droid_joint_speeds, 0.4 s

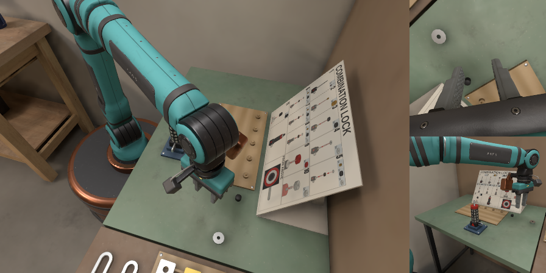R joints 55 3 94 0 82 -101, 427 -513 126, 0 1 -100, -73 68 1, 40. Camera 406 -769 655, 4 63 -78, 100 -6 0

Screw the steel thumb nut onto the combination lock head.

[0.05, 0.24, -0.03, 0.00, -0.22, -0.50, 0.64]
